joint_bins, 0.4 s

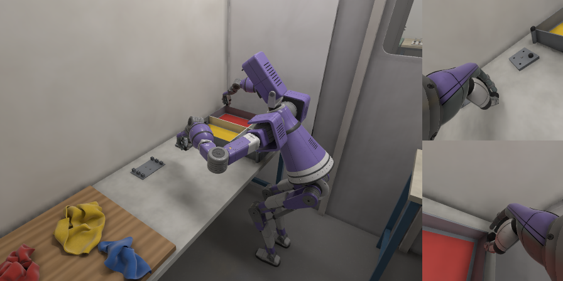R joints 126 53 -97 64 74 -54 35, 686 -417 887, 0 0 -100, 96 -29 0, 34, tips 15 22 124, 21 72 125, 4 72 125, -13 72 122. L joints 101 80 -58 119 70 -71 38, 503 323 931, -1 0 -100, -100 4 1, 11, tips 15 -33 124, 21 -60 125, 4 -59 126, -13 -54 122. Torso joints 327. Base. Camera -372 1278 1760, 50 -69 -52, -82 -58 -2

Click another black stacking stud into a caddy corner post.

133 129 131 129 129 121 126 91 128 128 128 128 128 128 128 128 128 128 128 128 128 128 128 128 128 128 128 0 128 128 128 128 128 128 128 128 128 128 128 128 128 128 128 128
